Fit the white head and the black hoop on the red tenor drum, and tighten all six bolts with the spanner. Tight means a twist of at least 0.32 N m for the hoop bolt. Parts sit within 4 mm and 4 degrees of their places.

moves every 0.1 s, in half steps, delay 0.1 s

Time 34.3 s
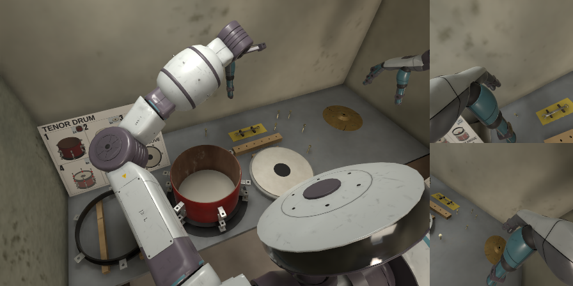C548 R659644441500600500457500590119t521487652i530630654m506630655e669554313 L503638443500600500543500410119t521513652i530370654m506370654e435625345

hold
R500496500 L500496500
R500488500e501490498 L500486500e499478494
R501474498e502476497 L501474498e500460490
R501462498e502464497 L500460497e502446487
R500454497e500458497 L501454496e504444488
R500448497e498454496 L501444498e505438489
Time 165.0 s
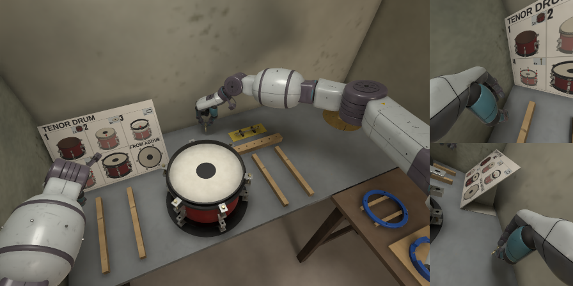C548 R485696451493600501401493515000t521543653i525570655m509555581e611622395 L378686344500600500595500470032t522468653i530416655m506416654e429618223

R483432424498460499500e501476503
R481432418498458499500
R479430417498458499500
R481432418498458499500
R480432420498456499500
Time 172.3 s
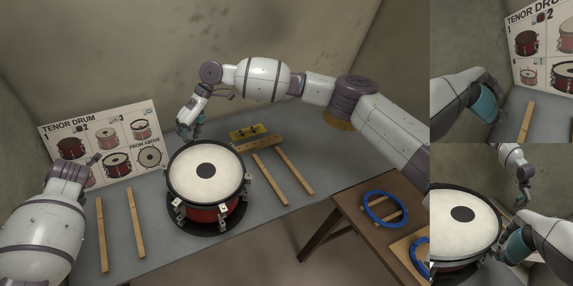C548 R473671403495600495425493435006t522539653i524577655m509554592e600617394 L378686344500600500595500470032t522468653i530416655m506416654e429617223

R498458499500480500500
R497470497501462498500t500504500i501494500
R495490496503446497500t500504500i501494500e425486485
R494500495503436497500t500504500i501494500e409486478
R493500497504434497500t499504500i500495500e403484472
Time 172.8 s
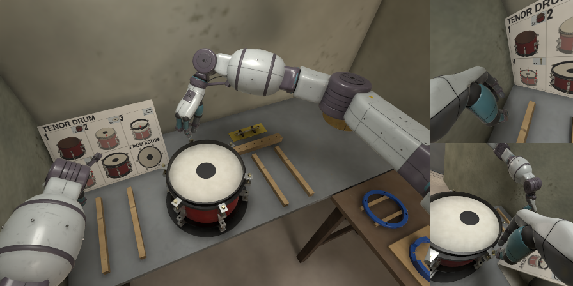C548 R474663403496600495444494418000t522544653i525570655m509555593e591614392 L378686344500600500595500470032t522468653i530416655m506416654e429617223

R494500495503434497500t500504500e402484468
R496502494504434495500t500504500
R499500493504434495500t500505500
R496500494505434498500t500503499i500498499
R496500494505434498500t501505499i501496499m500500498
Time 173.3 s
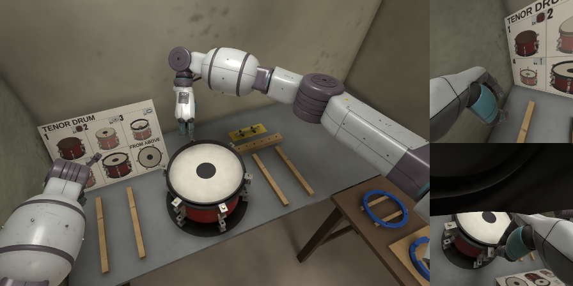C548 R473663401499600496499496400000t521548654i525565655m509555593e568611384 L378686344500600500595500470032t522468653i530416655m506416654e429617223

R496500494505434498500t500503499i500498500e431474463
R496500494505438498500t500505499i500498500e444452469
R497502497505444498500t501508497i501495498m500500498e455442473
R499510497503458499500t501510497i501492497m500500496
R500520500503474499500t501513496i502488496e480490486
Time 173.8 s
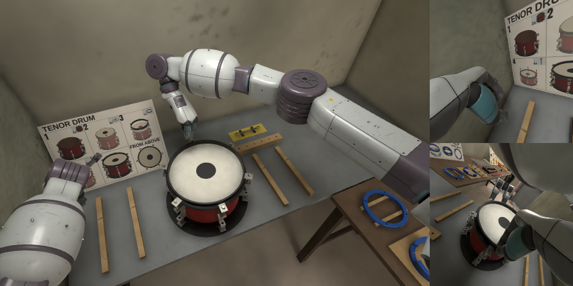C548 R472664400500600500553500415000t521549653i525565655m509555591e553602376 L378686344500600500595500470032t522468653i530416655m506416654e429618223

R502520501501488498500t501512496m500500496e490498493
Rm500500496e497496497
R500500500m500500496
Rt502510497i502489496m500500496
Rt502509497m500500496
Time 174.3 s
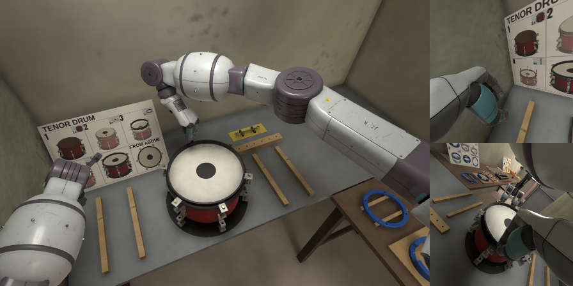C548 R472666400500600500563500422000t521550653i525564655m509555585e550601375 L378686344500600500595500470032t522468653i530416655m506416654e429618223

Rt502511496i502489496
R503506503i502488496m500501497
R510518511
R515528516500502500500
R510532511500508500500t501508497i501492497
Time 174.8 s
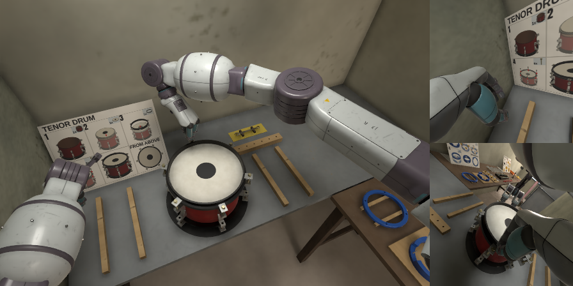C548 R473668401500600500563500422000t521550653i525564655m509556579e551601375 L378686344500600500595500470032t522468653i530416655m506416654e429617223

R503526503500528500500t501507498i501494498m500500501
R499520502502570501500t501505499i500497499m500499504e551516533
R498520504499604502500t501508498i500497499m500499505e594514555
R499520506497620501500t501508498e622512565
R499518506497620503500t501507498i500498499m500500503e642510564
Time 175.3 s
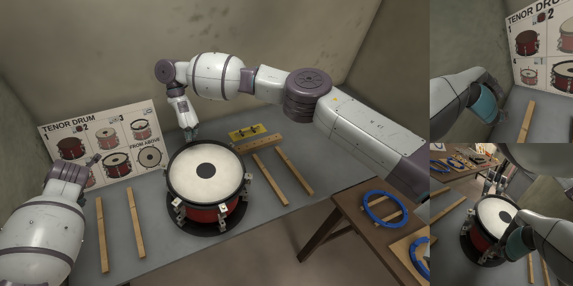C548 R474670402501600502523502403000t521547654i526561654m509555583e561604381 L378686343500600500595500470032t522468653i530416655m506416654e429618223

R500518504498618504500m500500503e651504559
R500518504498614504500t502512497i502490497m500500501e646496546
R500518504497604505500t502509498i501494498m500500499e628488533
R500518504497596505500m500500499e609476522
R503518504498584504500t501505499i499501500e582468514
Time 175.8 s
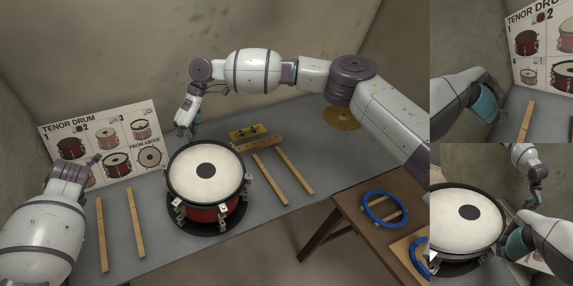C548 R473670402502600501429502430000t520546654i526561654m509555585e593601394 L378686344500600500595500470032t522468653i530416655m506416654e429617223

R501518503498572504500t501509498i500497499m500500501e558464507
R501518503500564504500i501493498e545460503
R501518503501560503500i501496499e527450499
R501518503499558502500t502509497i501493498e511438494
R501518503500556500500e500436491
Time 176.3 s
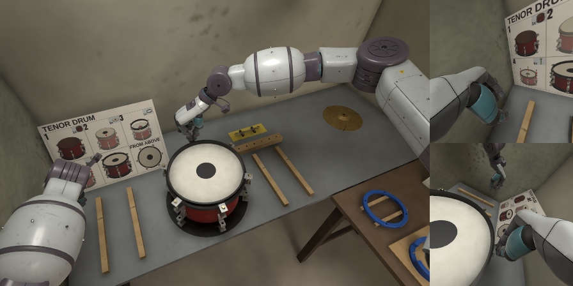C548 R473670403500600500401500487000t520547654i526561654m509555586e607589396 L378686344500600500595500470032t522468653i530416655m506416654e429618223

R502518501500554500500e493454492
R502518501500552500500e496490498
R502518501501552498500t502509498e505524504
R502518501501562498500e498554508
R499518502501572498500e496576509
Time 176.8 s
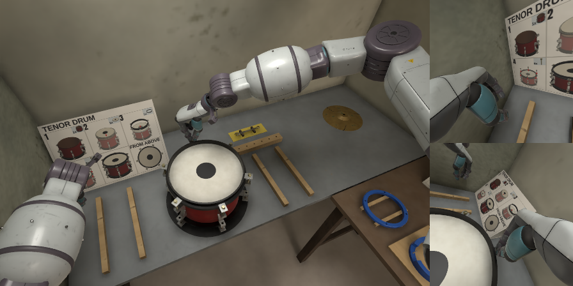C548 R473670403500600499405500531000t520546654i526561654m509555586e608581395 L378686344500600500595500470032t522468653i530416655m506416654e429618223

R501518503503578499500e478576505
R502518501501588498500e454548499
R500518500501602498500e421518490
R500518500501612498500e400508482
R500516500502616496500t502507498i500499500e382512474
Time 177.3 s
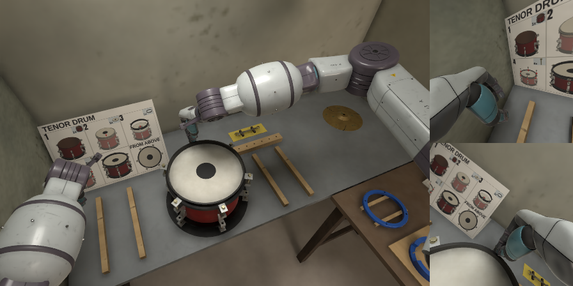C548 R474671403499600498455501589000t519548654i526560654m509555586e600594395 L378686344500600500595500470032t522468653i530416655m506416654e429618223

R500508500503590495500t503508498e405508476
R498496499503544495500t504504499i500502500
R500488500502482496500t504502500i500502501m500499502
R502484501501424498500m500499504e569482517
R505486503502394501500t503502499i499504501e600486522
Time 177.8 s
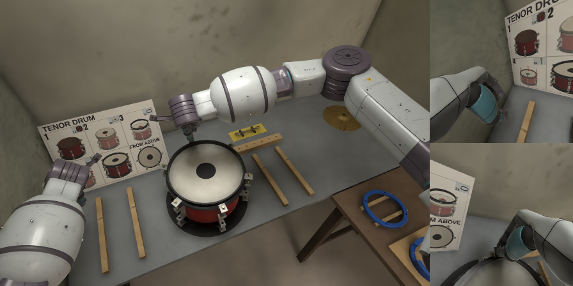C548 R473670403499600499512501599000t518547654i526562654m509555586e585594392 L378687344500600500595500470032t522468653i530416655m506416654e429618223

R505490503502390501500t503499499i499507501m500500504e605496520
R504498502499396502500t502495500i498510501m500501504e593504514
R498500504499410502500t502494500i499507500e569492508
R496498505498420504500i498512500
R497500501497426503500
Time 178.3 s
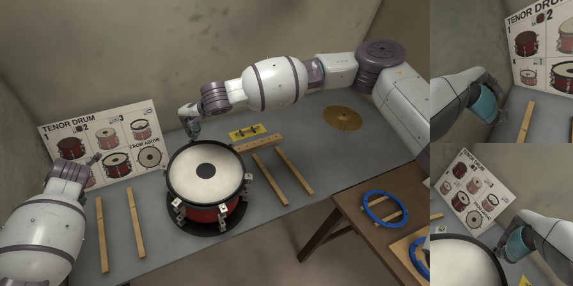C548 R474667404501600501426500567000t521543654i525567656m509554592e607591396 L378686344500600500595500470032t522468653i530416655m506416654e429617223

R498498504496430503500i499507500e525510503
R498496504496434503500
R498498504496438503500
R497500503497438501500t500504500i500498500
R495500502499434502500t500506500i500495500
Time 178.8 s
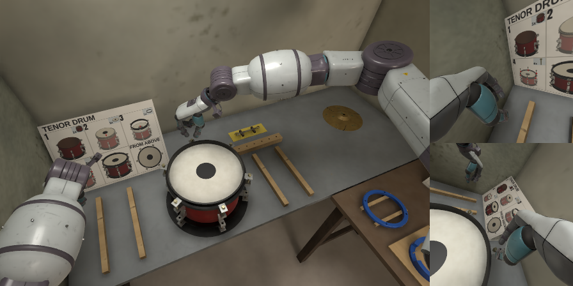C548 R473667404501600500401501511004t521541653i524575655m509555593e611594396 L378686344500600500595500470032t522468653i530416655m506416654e429617223

R493498501499430502500t500506500i501495500
R496500500498430499500t500506500i501494500
R494498499498424499500t500505500i501494500
R495500497498416499500t500505500i500495500
R493500497498406499500t500503499i500497499e394520477
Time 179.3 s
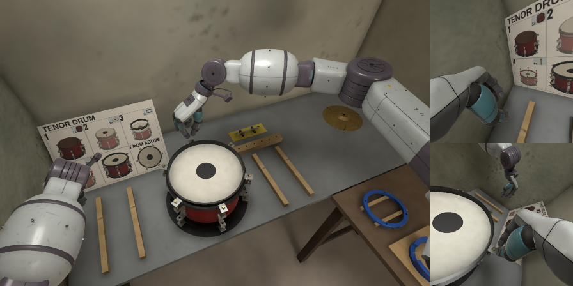C548 R473667404500600501409501458000t521547654i525570655m509555593e602606395 L378686344500600500595500470032t522468653i530416655m506416654e429617223

R492500494499396497500t501508498i501492498m500500497e370506466
R491496491499388497500t501512496i502488496m500499496e350496452
R493498486500382496500t501513496i502486496e343492440
R495496487502382496500t501511496i502488496m500500496e349484432
R500496487502398496500i502489496m500500496e380484440
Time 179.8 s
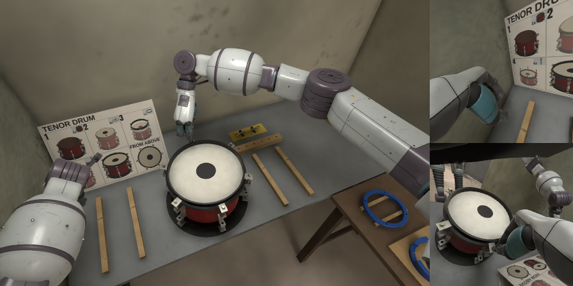C548 R471667403498600500488500401000t521551653i525566655m509554590e571608386 L378686344500600500595500470032t522468653i530416655m506416654e429617223

R501494489503418495500t501503499i501497499m500500496e413482451
R503498493503428495500t501503500i500501501m500500499e435470459
R503498495502440496500m500500503e454458470
R501496498504466497500m500500505
Rt501510497i501491497m500500503
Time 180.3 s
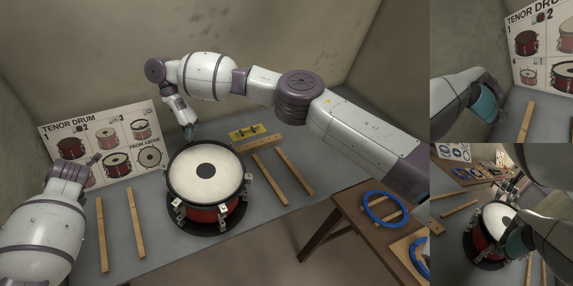C548 R471666401499600499559500419000t521549654i525566655m509554586e551602375 L378686344500600500595500470032t522468653i530416655m506416654e429617223

Rt501510497i501490497m500500498
Rm500500496
Rt501508497m500500496
R505508503t501506498i501493498m500500497
R515520509m500500499
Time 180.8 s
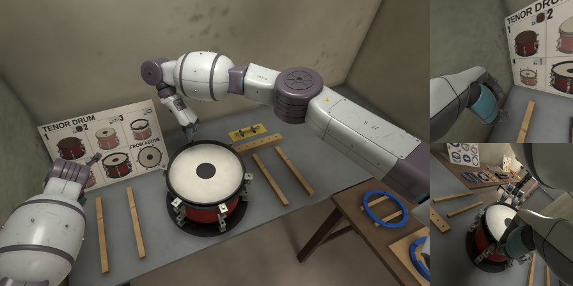C548 R472666401500600501562500422000t521551654i525566655m509554586e550601374 L378686344500600500595500470032t522468653i530416655m506416654e429618223

R516530512498504499500t501505498i501495498m500500501
R509532509498510499500t501502499i500499499m500500504
R501524503500540500500m500500505e522514515
R497518501502582501500m500500505e562512538
R498518504499610502500m500500504e601514558
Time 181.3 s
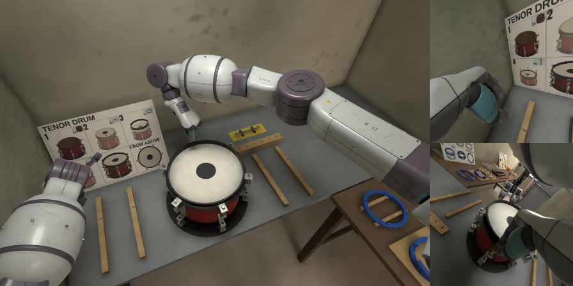C548 R474670402500600501552500415000t520548654i525564655m509554588e553603377 L378686344500600500595500470032t522468653i530416655m506416654e429617223

R499518506497620501500e631512565
R499518506497620503500e645506563
R499518506498618504500e649500554
R499518506498612504500e640492541
R502518505497602505500e621484530
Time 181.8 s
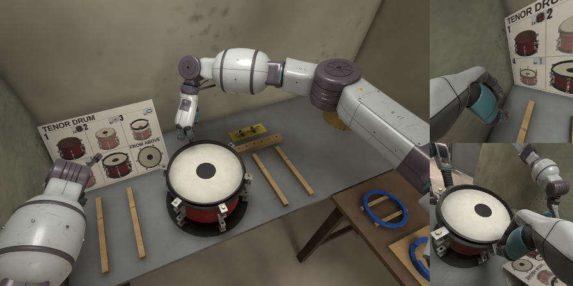C548 R473671402502600502455503411000t520548654i525563655m509554592e583603391 L378686344500600500595500470032t522468653i530416655m506416654e429617223

R502518505497592505500e599472520
R502518505497580505500e574466512
R503518504498568504500e555462506
R503518504501562503500e537454502
R503518503501560503500e523446498
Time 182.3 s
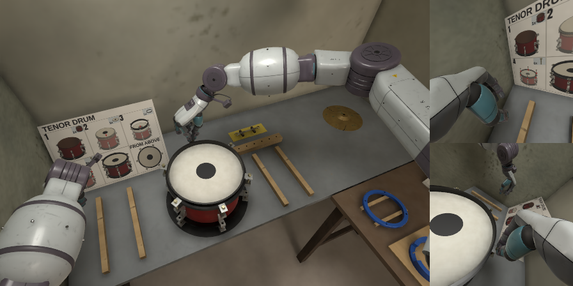C548 R473671403501600500405501469000t520548654i525563655m509554592e604593396 L378686344500600500595500470032t522468653i530416655m506416654e429618223

R503518504499558502500e508436493
R501518503499554502500e496436489
R502518501500552500500e491456491
R502518501501550498500e496492498
R502518501501552498500e502528505
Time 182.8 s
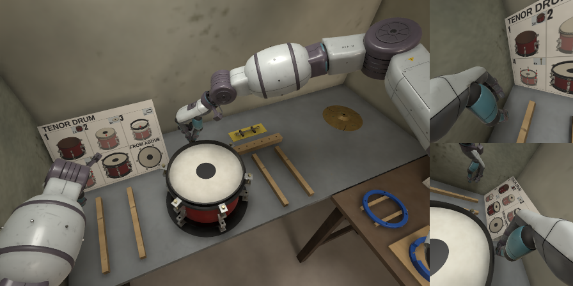C548 R473671403500600499401500515000t520548654i525563655m509554592e606578394 L378686344500600500595500470032t522468653i530416655m506416654e429617223

R502518501501562498500e502558510
R501518503502572501500e493576510
R501518503502578501500e481574507
R502518501501588498500e453540498
R500518500501600498500e419514489
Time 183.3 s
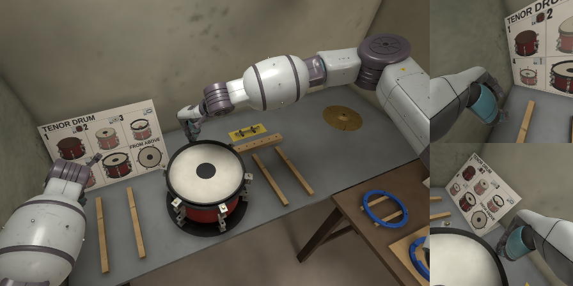C548 R473671404499600499429500570000t520548654i525563655m509554592e606590395 L378686344500600500595500470032t522468653i530416655m506416654e429618223

R500518500502612496500e397508481
R500516500502616496500e387512474
R498506499503586495500
R498494499
R500488500502476496500i500501500
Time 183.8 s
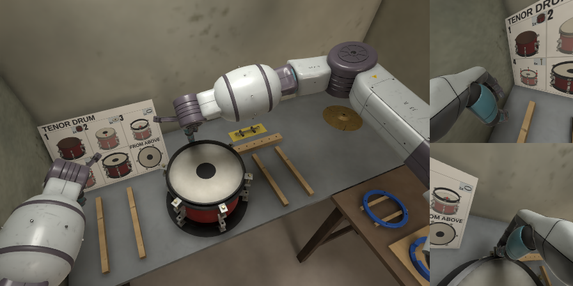C548 R474670404498600499510501599000t519548654i525563655m509554592e584592391 L378686344500600500595500470032t522468653i530416655m506416654e429617223

R502484501503420499500e573482518
R505488503502392501500t501503500i500502501e604486524
R504490502499388502500t501499499i498511502m500500501e605496520
R501498503499398502500t501495499i498511501e593500514
R497498505498412504500t501493499i498512501e569492508
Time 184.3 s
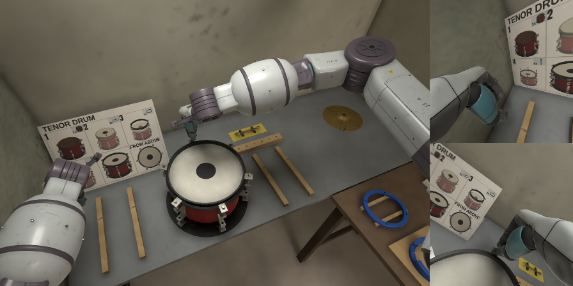C548 R474668404501600500459500591000t520547654i525564655m509554592e600590395 L378686344500600500595500470032t522468653i530416655m506416654e429618223

R497502503497422503500i499510500
R497498503497428503500i500503499
R499498502498432504500i500500499e525512503
R500498504498436504500
R498496504499438502500
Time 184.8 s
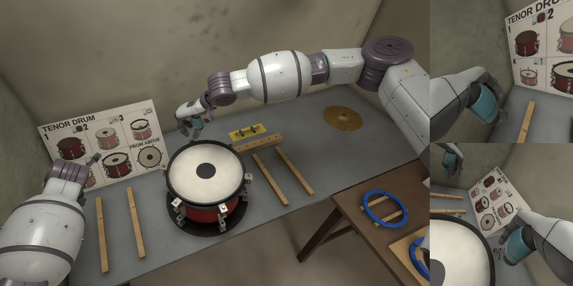C548 R473668404501600500408501539004t521541653i524576656m509554593e611590396 L378686344500600500595500470032t522468653i530416655m506416654e429617223

R495500502497438501500t500501500i500498500e492548503
R495500502497436501500t500504500i501495500e484564501
R496500500497432501500i501495500
R496498500497430501500t500504500i501494500
R495500497498426499500t500504500i501494500
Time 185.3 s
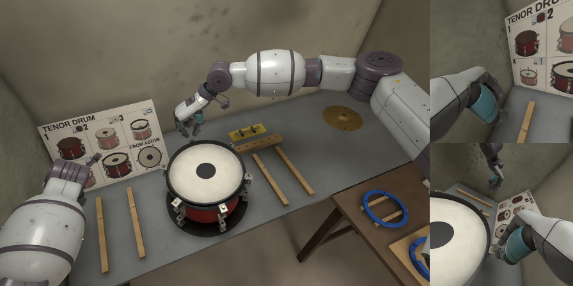C548 R473667405500600501403500477000t522543653i524572655m509554593e608602396 L378686344500600500595500470032t522468653i530416655m506416654e429617223

R495500497498416499500t500504500i501494500e416530487
R491500496499408497500t500504500i500496500
R492500494501398498500t500504500
R491496491501388498500t500504500e354500454
R494496489499382497500t500504499i501496499m500500499e342486442
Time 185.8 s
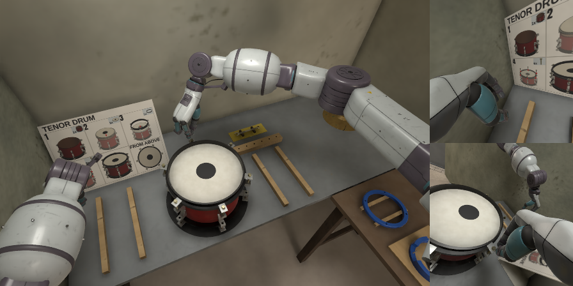C548 R472667404499600501447500415000t522548653i525565655m509554593e587610392 L378686344500600500595500470032t522468653i530416655m506416654e429617223

R495496487500380496500t500506498i501494498m500500498e345480430
R498498486503396495500m500500497e376482436
R499494488503416495500t501511496i502489496m500500496e412482448
R503496493503428495500t501513496i502488496m500500496e435470459
R505500494502438496500t501512496m500500496e452460471
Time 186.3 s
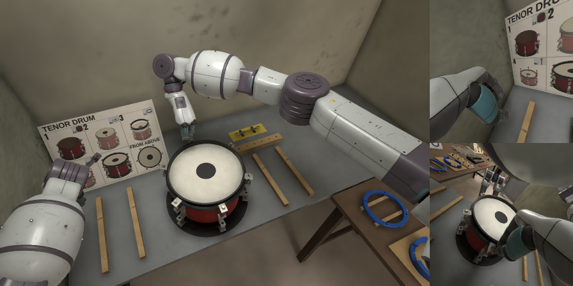C548 R471666401498600500538500407000t521549653i525565655m509554590e556606378 L377686344500600500595500470032t522468653i530416655m506416654e429617223

R502494496502464496500m500500496e474466481
Rt501510497m500500496
R500502500501498498500t501509498i501491497m500500496
Rt501508497m500500496
Rt501507498i501493498m500501498
